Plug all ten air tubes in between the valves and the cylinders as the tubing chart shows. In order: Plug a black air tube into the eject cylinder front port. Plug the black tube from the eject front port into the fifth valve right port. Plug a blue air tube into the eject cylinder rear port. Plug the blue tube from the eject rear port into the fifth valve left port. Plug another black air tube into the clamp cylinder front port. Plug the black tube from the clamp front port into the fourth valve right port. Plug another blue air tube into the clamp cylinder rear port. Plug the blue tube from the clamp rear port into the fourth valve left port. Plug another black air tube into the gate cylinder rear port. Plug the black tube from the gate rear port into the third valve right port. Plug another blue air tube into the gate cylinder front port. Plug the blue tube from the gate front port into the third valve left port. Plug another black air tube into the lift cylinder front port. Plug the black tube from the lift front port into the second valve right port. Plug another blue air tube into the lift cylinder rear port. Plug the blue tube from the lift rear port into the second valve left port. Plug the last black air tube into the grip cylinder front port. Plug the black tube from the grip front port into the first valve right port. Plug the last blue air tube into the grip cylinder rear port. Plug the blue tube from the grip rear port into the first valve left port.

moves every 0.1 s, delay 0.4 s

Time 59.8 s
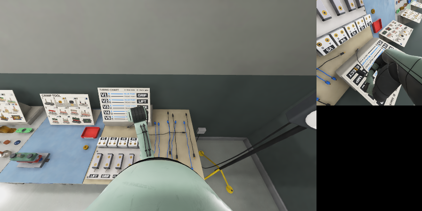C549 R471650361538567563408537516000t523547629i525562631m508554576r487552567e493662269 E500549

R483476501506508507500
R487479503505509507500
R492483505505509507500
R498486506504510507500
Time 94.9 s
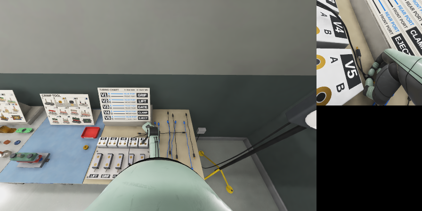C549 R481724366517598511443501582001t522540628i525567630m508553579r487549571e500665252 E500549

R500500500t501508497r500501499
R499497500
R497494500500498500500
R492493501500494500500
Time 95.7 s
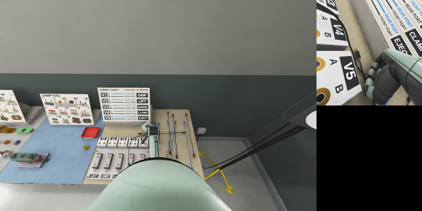C549 R480722365517598512441501580001t521541628i525568630m508554576r487551567e500665252 E500549

R479498502499483500500
R479498502500483500500
R478499502500483500500
R477499503500483500500
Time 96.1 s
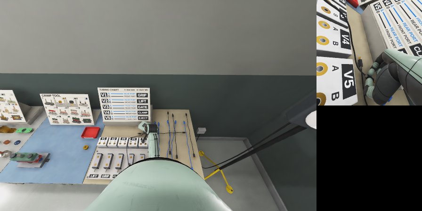C549 R472720366514598515425501566001t521541628i525568630m508554576r487551567e499665255 E500549

R478500503500483500500
R478500503500483501500
R478500502499483502500
R478500502499484501500
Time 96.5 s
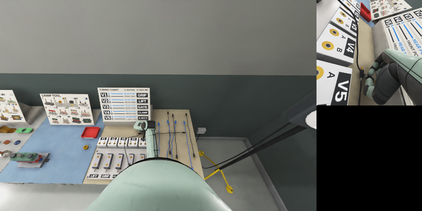C549 R462719367510598518410501544001t521541628i525568630m508554576r487551567e498664262 E500549

R478500503500486501500
R478501503500488501500
R479503503500489501500
R479503503500490501500
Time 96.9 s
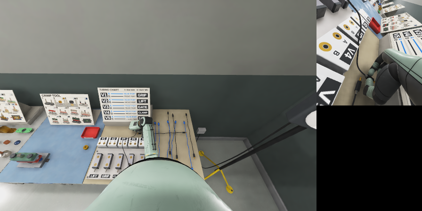C549 R452719369505598520402501519001t521541628i525568630m508554576r487551567e496662271 E500549

R480502503500491501500
R483503502500493500500
R487505501500495500500
R492505501500497500500
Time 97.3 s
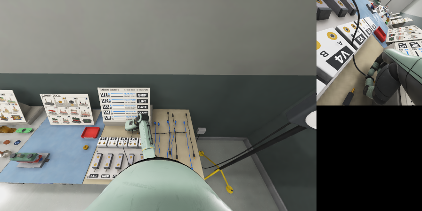C549 R442720370500598520400500500001t521541628i525568630m508554576r487551567e493659279 E500549

R497506500
R499505500500499501500
R500503500
hold
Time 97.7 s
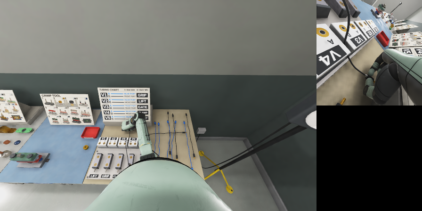C549 R435722371498598520400500490001t521541628i525568630m508554576r487551567e489656285 E500549

hold
Rt501504499i501496499
Rt500501500i500499500
Rt500499500i500501500
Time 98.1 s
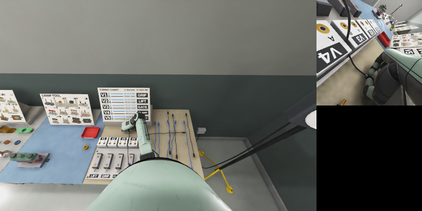C549 R434723371497598520401499489001t521541628i525568630m508554576r487551567e489655286 E500549

hold
Rt500499500i500502500
Rt501498500
Rt500494501i499505500
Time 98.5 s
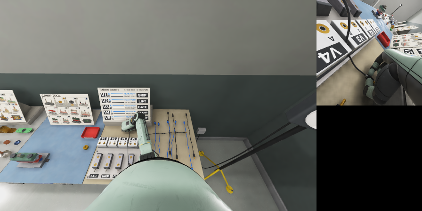C549 R434723371497598520401499489001t521541628i525568630m508554576r487551567e489655286 E500549

Rt501493501i499508500m500499506r500498505
Rt501496500i499509500m500498509r500497508
Rt501501500i499507501m500498509r500498509
R500499500m500500507r500499507
R500497500m500501505
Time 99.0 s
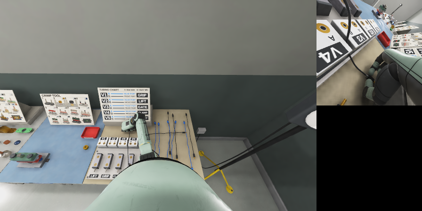C549 R435724371497598520401499489007t521536628i524571630m508554576r487551567e489655286 E500549

R500493498t500501500i499500500r500500503
R500486496i500497500
R500480493
R499476491499502499500
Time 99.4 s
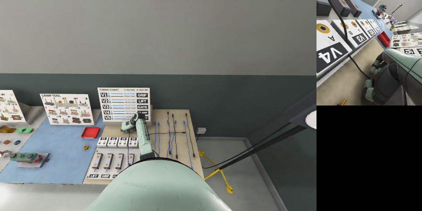C549 R435724371497598520401499489011t522536629i523580631m508552587r487548578e489655286 E500549

R499477491497504498500
R500482493495507497500
R500488495493510496500
R500492497491512495500
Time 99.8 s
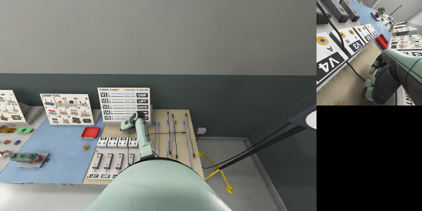C549 R435716369497598520401500490010t522536629i523577631m508553589r487549580e489657284 E500549

R500495499491514494500
R500496499491515494500
R500496499492515495500
R500496499493515495500
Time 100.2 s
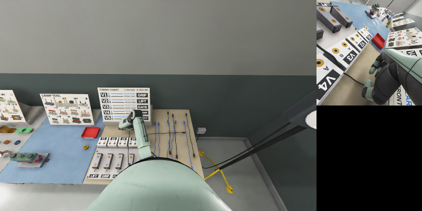C549 R435709366504599512400504502010t522536629i523577631m508553589r487549580e489657282 E500549

R500496499493516494500
R501496498494516495500
R501496498495516495500
R500496498495517495500
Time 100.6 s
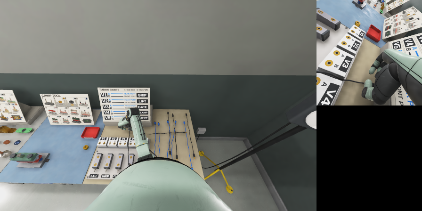C549 R435708364514599496404514524010t522536629i523577631m508553589r487549580e487656284 E500549

R500496499495517495500
R500496499496517496500
R500496498497517496500
R501497497497517496500
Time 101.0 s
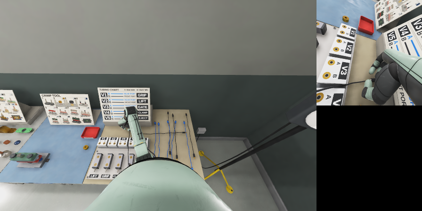C549 R436706363519597483414525545010t522536629i523577631m508553589r487549580e485656284 E500549

R501496498497517496500
R501496498498517496500
R500496498499517496500
R500496498499517497500
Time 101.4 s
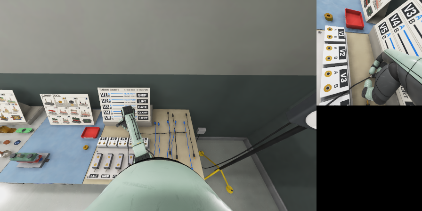C549 R436704362519594472431533565010t522536629i523577631m508553589r487549580e483655284 E500549

R500496498500518497500
R501496498500518497500
R500496498500518497500
R500497498501517498500
